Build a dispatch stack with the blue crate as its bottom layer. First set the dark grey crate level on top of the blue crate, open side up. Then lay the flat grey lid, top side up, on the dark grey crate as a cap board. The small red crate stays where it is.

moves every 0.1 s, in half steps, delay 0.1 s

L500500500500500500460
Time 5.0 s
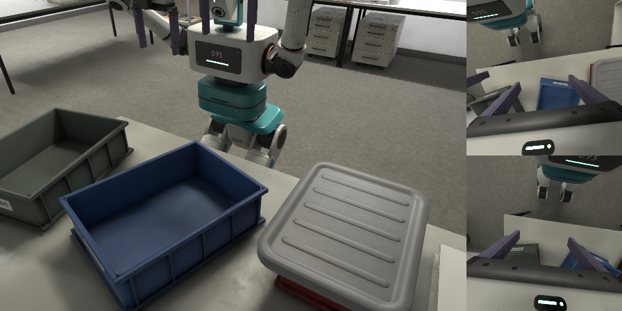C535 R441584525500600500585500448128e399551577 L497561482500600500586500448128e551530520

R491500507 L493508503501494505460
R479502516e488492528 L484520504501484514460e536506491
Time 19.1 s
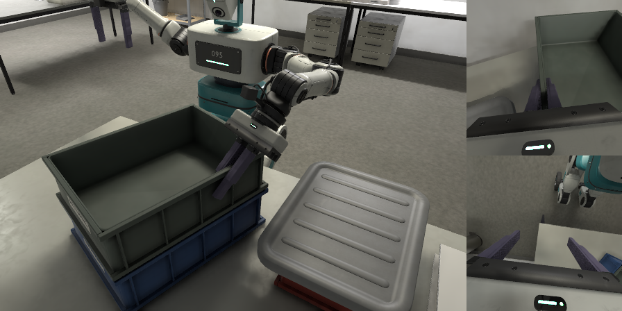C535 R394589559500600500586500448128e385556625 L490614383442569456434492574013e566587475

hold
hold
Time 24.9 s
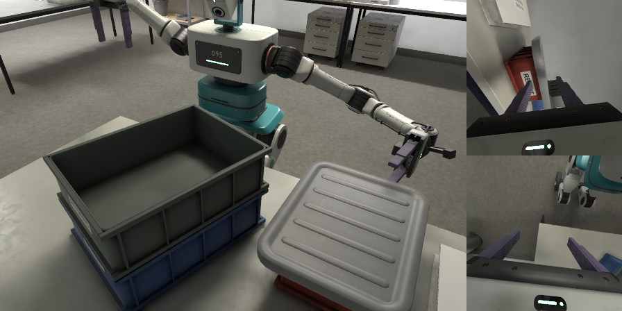C535 R394589559500600500586500448128e385556625 L601631419431500427500400500064e620633539

hold
L490498489
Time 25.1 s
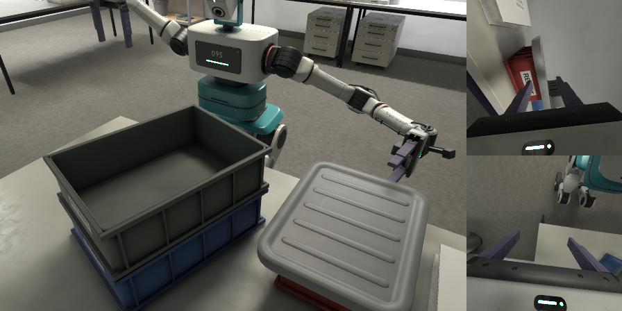C535 R394589559500600500586500448128e385556625 L600631419431500427500400500064e620633539

L478496478
L467494466
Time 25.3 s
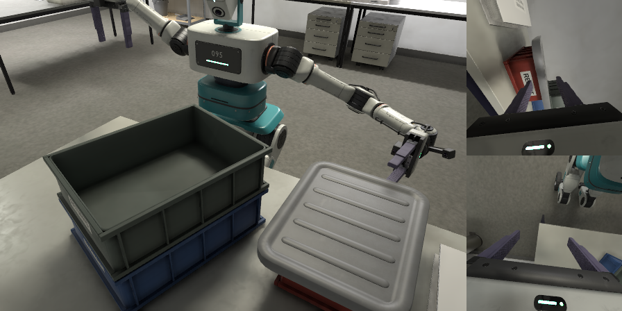C535 R394589559500600500585500448128e385556625 L600631419431500427500400500064e620633538

L462494461
L471482471
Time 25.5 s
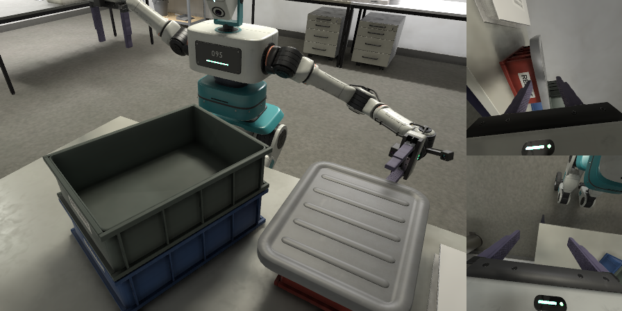C535 R394589559500600500586500448128e385556625 L595630414431500427500400500064e620632534

L487472487
L504474505
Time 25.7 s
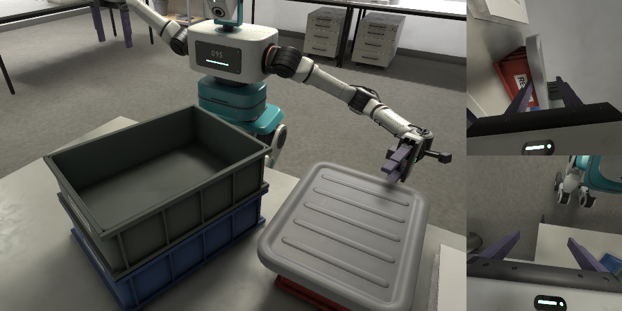C535 R394589559500600500586500448128e385556625 L593629412431500427500400500064e620631533

L518484517
L526494527e502508520
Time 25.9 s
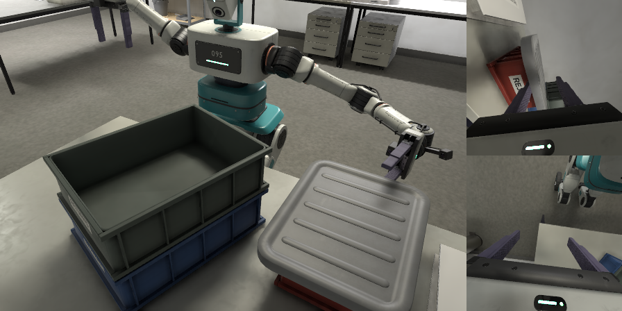C535 R394589559500600500586500448128e385556625 L593625412431500427500400500064e621630535

L526502527e499512521
L516516516
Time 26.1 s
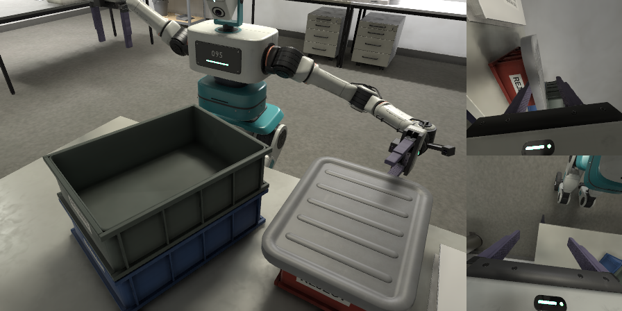C535 R394589559500600500585500448128e385557625 L596625415432500427500400500064e621631537

L502530504
L488532488
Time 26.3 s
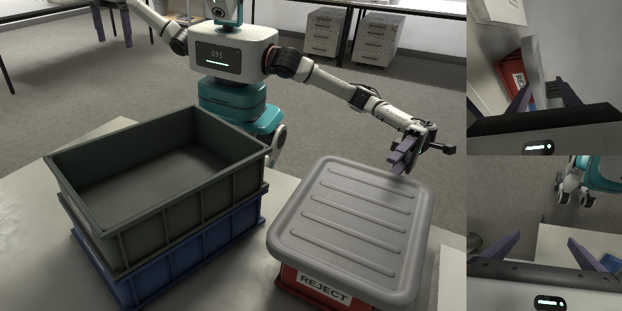C535 R394589559500600500586500448128e385556625 L597626417432500427500400500064e621632537

L478524475
L472514472
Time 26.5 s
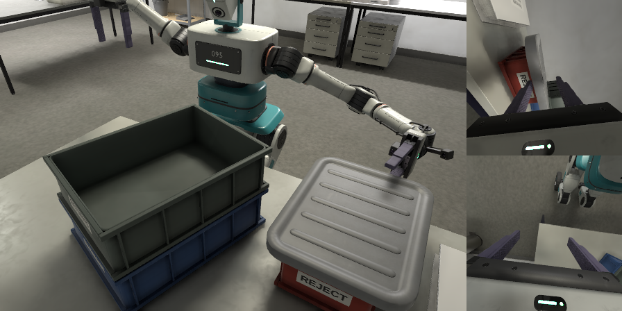C535 R394589559500600500586500448128e385556625 L596631415431500427500400500064e620633535

L479510476
L489506487
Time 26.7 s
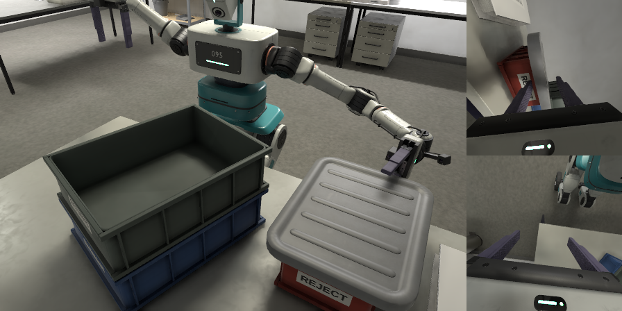C535 R394589559500600500586500448128e385556625 L593632412431500427500400500064e619633533

hold
hold
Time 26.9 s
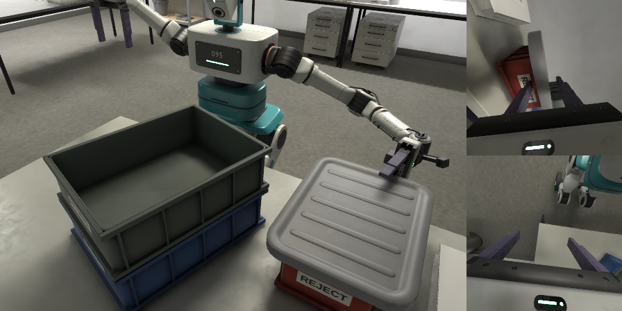C535 R394589559500600500586500448128e385556625 L592632411431500427500400500064e619633533

hold
L500500500500500500460
L500500500500500500460
L500500500500500500460
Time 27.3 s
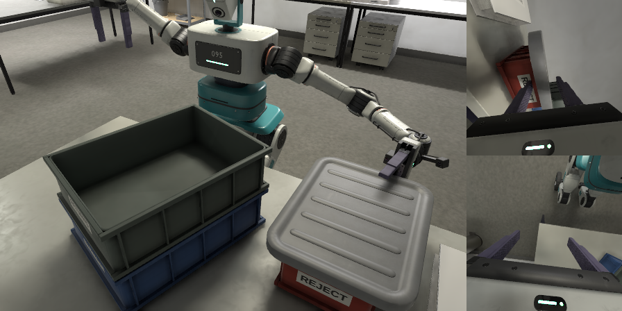C535 R394589559500600500586500448128e385557625 L592632411431500427500400500064e619633533

hold
L500500500500500500460
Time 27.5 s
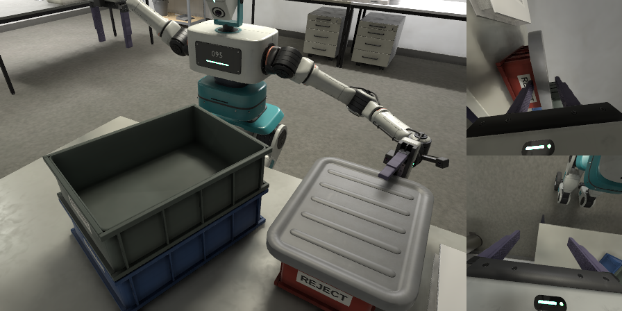C535 R394589559500600500586500448128e385557625 L592632411431500427500400500047e619633533

L500500500500500500475
hold
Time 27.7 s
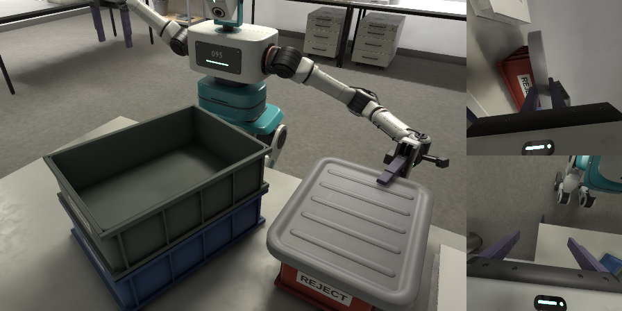C535 R394589559500600500586500448128e385556625 L592632411431500427500400500024e619633533

hold
hold
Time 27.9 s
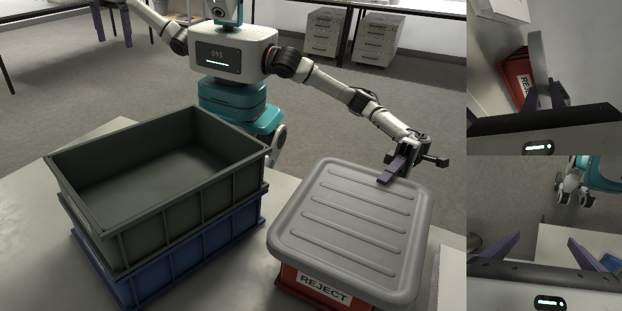C535 R394589559500600500586500448128e385556625 L592632411431500427500400500023e619633533

hold
L500490500496500502500
L501478503489500507500
L502458504478500513500
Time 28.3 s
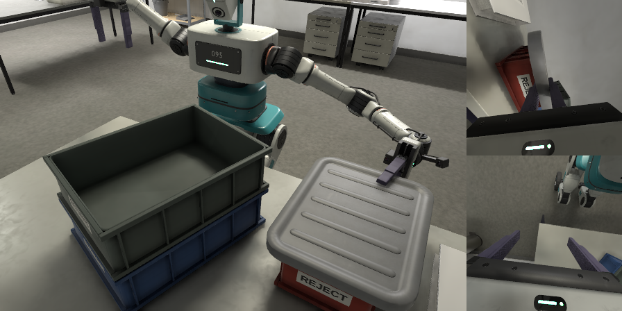C535 R394589559500600500586500448128e385557625 L592632411431499427501400501023e619634533

L501446505474500517500e477538491
L497430505473500519500e477536488
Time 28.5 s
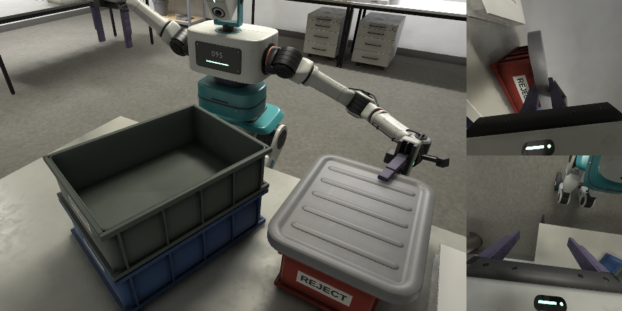C535 R394589559500600500586500448128e385556625 L592627411432489428506401510023e617638532

L492416505474500517500e484524488
L483402509481502512500e498500492
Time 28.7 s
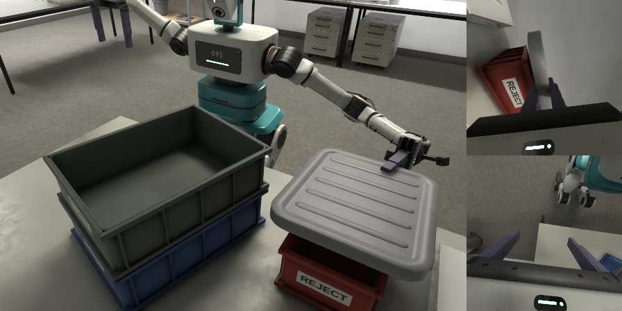C535 R394589559500600500586500448128e385556625 L592621412433481429511402517023e615639531

L476396509492504505500e511480497
L466394510496504502500e517468499
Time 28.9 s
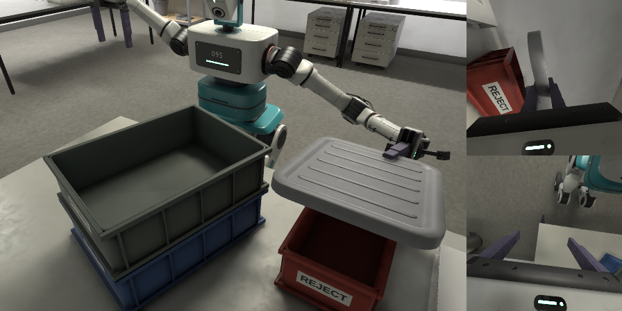C535 R394589559500600500586500448128e385556625 L590608412433472431515404524023e616638531

L461400511496504502500e514470497
L447410515496508502500e509476496
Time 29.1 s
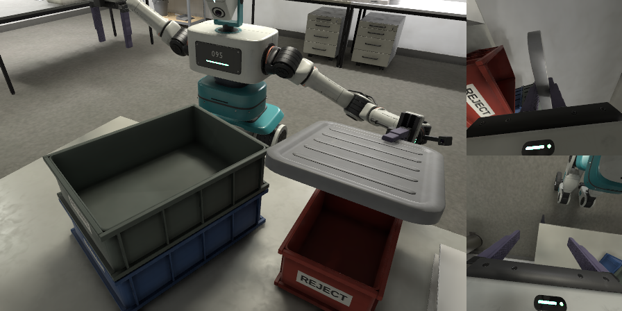C535 R394589559500600500586500448128e385556625 L586597413432472432515404523023e618634531

L429424518496510502500e508480495
L412448522496510502500e504490498
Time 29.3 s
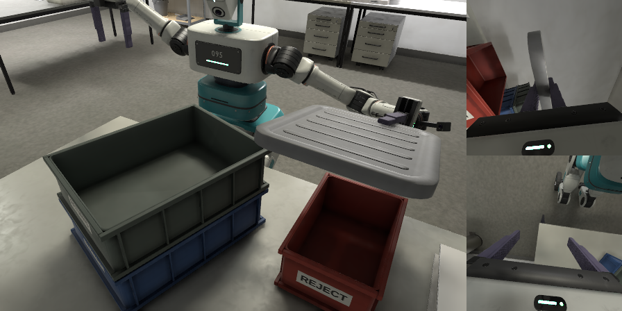C535 R394589559500600500586500448128e385556625 L582590415431473433516404523023e619632531

L403470526496510502500e501498498
L398488527497510501500e499502497
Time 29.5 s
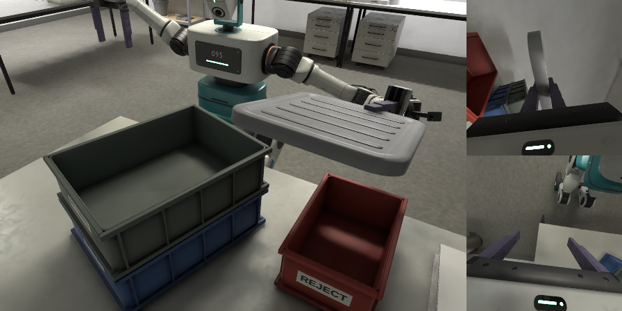C535 R394589559500600500586500448128e385556625 L572584417429472435517404523023e620630530

L396498526499512502500e497502493
L395500528499514502500e496502488
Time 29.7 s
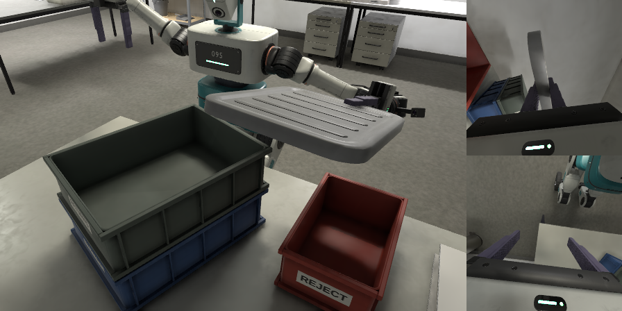C535 R394589559500600500586500448128e385556625 L558583420427472438518404523023e620630530

L395500528497512501500e494500483
L395502528497512501500e494496478
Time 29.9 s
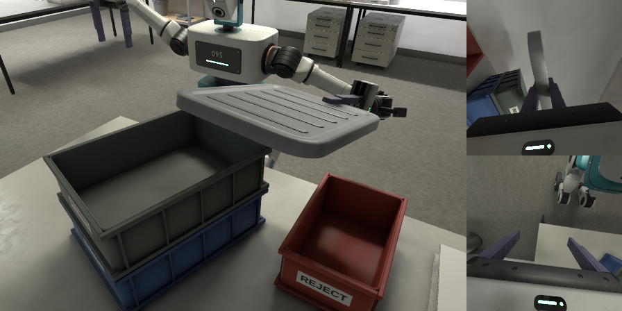C535 R394589559500600500586500448128e385556625 L549583422424471441519404522023e620630529

L395500528497512501500e492494470
L396502526500512500500e491492464
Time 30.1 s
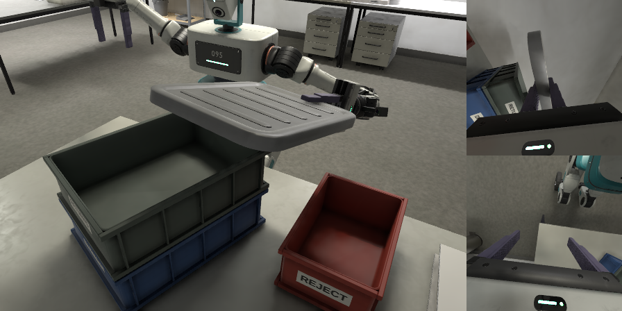C535 R394589559500600500586500448128e385556625 L535583426422471445520404522023e619629525

L398500527499512502500
L406500525497510501500
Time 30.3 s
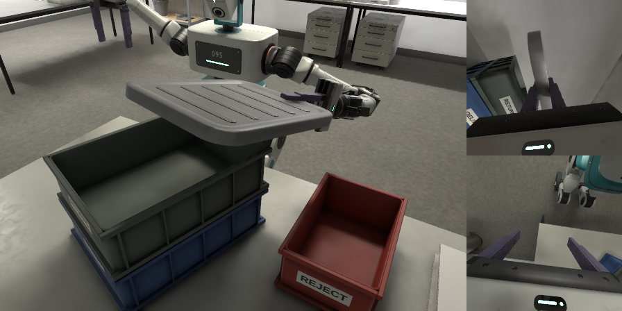C535 R394589559500600500586500448128e385556625 L523584429419472448521404520023e618627521

L418500521497510501500e494476464
L441500516e496472472
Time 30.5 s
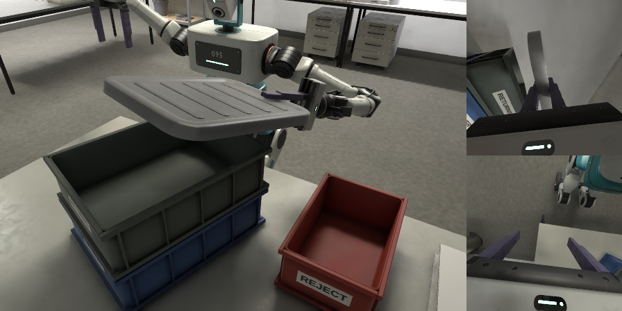C535 R394589559500600500586500448128e385556625 L513584431418471451521404520023e617624517

L466498510499504502500e499476483
L480498507e502476489
